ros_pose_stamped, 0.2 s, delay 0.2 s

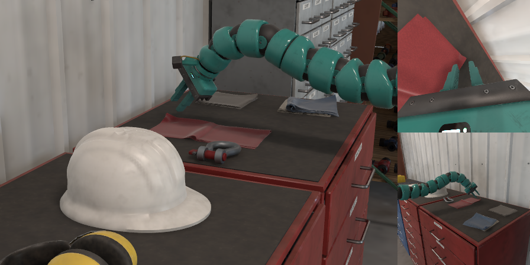R 524 -904 60, 33 -57 -76, 16 -76 63, 24. Camera 1074 579 458, -36 -89 -29, -93 38 1
pose: {position: {x: 0.5242, y: -0.9041, z: 0.0602}, orientation: {x: 0.928, y: 0.131, z: 0.129, w: 0.324}}
gripper: {position: 0.0243}

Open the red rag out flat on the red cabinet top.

pose: {position: {x: 0.5034, y: -0.8563, z: 0.0607}, orientation: {x: 0.892, y: 0.370, z: 0.034, w: 0.258}}
gripper: {position: 0.0273}
